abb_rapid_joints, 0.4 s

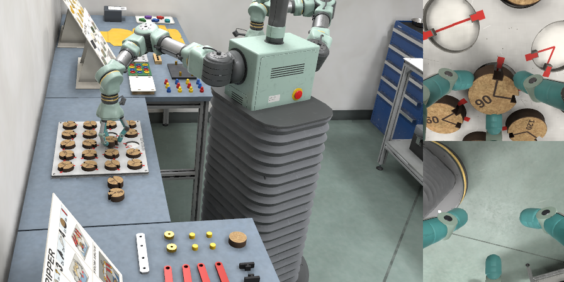R joints 115 49 -108 117 -106 101 -73, 432 -237 179, 0 0 -100, 27 -96 0, 59, tips 0 -38 147, 33 19 147, -33 19 146. L joints 93 9 105 123 -58 -90 -39, 245 518 37, 0 -1 -100, -41 -91 1, 45, tips 0 30 146, 26 -15 146, -27 -15 146. Torso joints 333. Base. Camera -1298 1136 932, 73 -50 -47, -53 -84 8
T_ROB_R: MoveAbsJ [115.1,49.2,-108.2,116.8,-106.5,100.9,-72.7], vmax, fine, tool0;
T_ROB_R: g_MoveTo 59.2;
T_ROB_R: Set_thumb [0.0,-37.5,146.8];
T_ROB_R: Set_index [32.6,19.2,146.5];
T_ROB_R: Set_middle [-32.5,18.7,146.4];
T_ROB_L: MoveAbsJ [93.4,8.6,105.3,122.8,-57.9,-89.6,-39.3], vmax, fine, tool0;
T_ROB_L: g_MoveTo 44.9;
T_ROB_L: Set_thumb [0.0,30.5,145.7];
T_ROB_L: Set_index [26.5,-15.0,145.9];
T_ROB_L: Set_middle [-26.6,-14.7,145.9];
Set_torso [332.8];
Set_base [0.0,0.0,0.0];

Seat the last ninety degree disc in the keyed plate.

T_ROB_R: g_MoveTo 59.3;
T_ROB_R: Set_thumb [0.0,-37.5,146.9];
T_ROB_R: Set_index [31.9,18.6,146.5];
T_ROB_R: Set_middle [-31.8,18.5,146.4];
T_ROB_L: MoveAbsJ [92.7,8.1,105.9,123.3,-56.9,-89.1,-40.2], vmax, fine, tool0;
T_ROB_L: g_MoveTo 30.0;
T_ROB_L: Set_thumb [0.0,18.9,141.8];
T_ROB_L: Set_index [10.9,-6.1,139.8];
T_ROB_L: Set_middle [-12.4,-6.1,139.9];
